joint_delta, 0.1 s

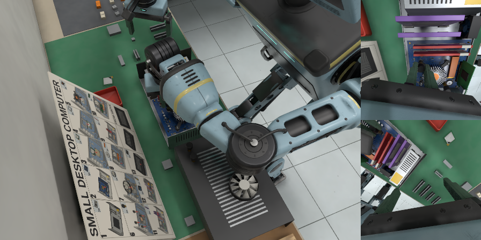R joints 150 64 -101 127 108 -93 18, 401 -278 957, 0 0 -100, 70 -71 0, 110. L joints 116 -1 -82 87 84 -97 155, 451 -86 859, 0 0 -100, -93 38 0, 17. Torso joints 330. Base. Camera 668 400 1641, -24 -45 -86, -87 50 -2

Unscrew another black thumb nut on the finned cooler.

L500500500500500500505496 B500500500
